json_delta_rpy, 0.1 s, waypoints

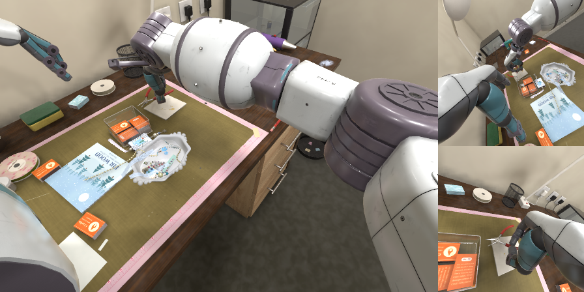R 592 554 45, 0 0 -100, 58 81 0, 0, tips 24 47 133, 27 68 136, 9 56 79. L 317 602 209, 0 0 -100, -100 0 0, 119, tips 21 14 152, 30 -130 154, 6 -130 154. Camera 240 48 475, 53 41 -74, 61 -79 0

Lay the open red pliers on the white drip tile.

{"right": {"position": {"x": 5.7, "y": -11.9, "z": -20.8}, "rotation": {"roll": -0.5, "pitch": 0.0, "yaw": -0.1}, "thumb": {"thumb_x": 1.3, "thumb_y": 7.1, "thumb_z": -3.1}, "index": {"index_x": 1.5, "index_y": -7.5, "index_z": -4.8}, "middle": {"middle_x": 0.0, "middle_y": 0.0, "middle_z": -0.1}}, "left": {"position": {"x": -0.1, "y": 0.0, "z": 0.0}}}
